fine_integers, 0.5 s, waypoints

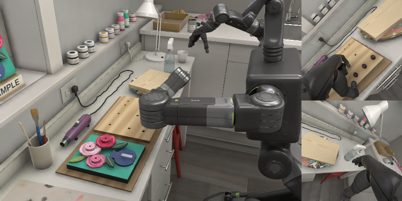R 390 -447 984, 0 1 -100, 88 -48 0, 96, tips 15 -12 123, 21 106 124, 4 106 125, -13 107 122, -28 104 102. L 480 -56 804, 0 0 -100, -99 17 0, 30, tips 16 -16 107, 16 -78 108, 7 -43 74, -10 -40 66, -21 -39 59. Base. Camera 129 1005 1500, 30 -81 -50, -94 -34 1
38975,-44689,98441,-26950,-16035,-27,9600,1497,-1195,12309,2111,10564,12424,396,10618,12530,-1254,10668,12163,-2815,10435,10223,47977,-5614,80395,20239,-23993,5,2956,1556,-1596,10688,1611,-7779,10775,653,-4325,7376,-984,-4050,6590,-2099,-3935,5933,0,0,0

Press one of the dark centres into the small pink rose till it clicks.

38976,-44696,98396,-26948,-16026,-23,9600,1493,-1193,12310,2113,10562,12425,393,10616,12531,-1256,10666,12164,-2816,10434,10224,47977,-5614,78595,20099,-24136,-32,2068,1696,-2163,10693,1720,-7043,10777,654,-4326,7386,-990,-4039,6505,-2152,-3965,5921,9,28,4
